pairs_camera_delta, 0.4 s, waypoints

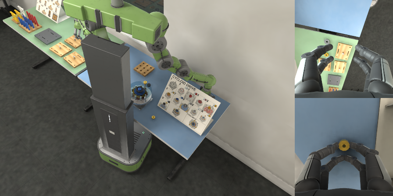R 458 23 1852, -4 62 78, -76 49 -42, 20, tips 19 -17 146, 18 19 146, -18 5 142, -18 -5 142. L -525 -503 1804, -4 62 78, -50 67 -55, 56, tips 19 36 146, 18 -36 146, -18 -36 146, -18 36 146. Base. Camera 1462, 4 -62 -78

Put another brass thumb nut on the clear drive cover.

R: position x=-36 y=-45 z=-14 rotation rx=+0.2 ry=-3.5 rz=-4.5 grip=-15 thumb thumb_x=-1 thumb_y=+18 thumb_z=-8 index index_x=+0 index_y=-29 index_z=-13 middle middle_x=+0 middle_y=-13 middle_z=-6 ring ring_x=+0 ring_y=+12 ring_z=-7 | L: position x=+0 y=+0 z=+0 rotation rx=+0.0 ry=+0.1 rz=-0.1 grip=+1 thumb thumb_x=+0 thumb_y=+0 thumb_z=+0 index index_x=+0 index_y=+0 index_z=+0 middle middle_x=+0 middle_y=+0 middle_z=+0 ring ring_x=+0 ring_y=+0 ring_z=+0 | base forward=+0 left=+0 turn_left=+0.0
